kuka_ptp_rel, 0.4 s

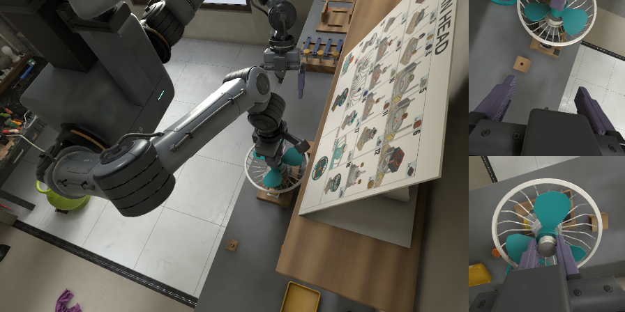R joints 120 8 -111 99 -69 27 5, 446 3 170, 0 0 -100, 7 100 0, 28. L joints 116 66 -102 127 -63 24 79, 413 191 214, 9 -49 -87, -98 -18 0, 94. Torso joints 456. Base. Camera 631 -364 907, -34 40 -85, 91 35 -20

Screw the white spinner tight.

R: PTP_REL {A1 -0.53, A2 0.19, A3 0.59, A4 -0.09, A5 -0.78, A6 -0.30, A7 49.86}
R: GRIP(0.0)
L: PTP_REL {A1 -0.02, A2 0.00, A3 0.00, A4 0.05, A5 0.04, A6 -0.03, A7 0.05}
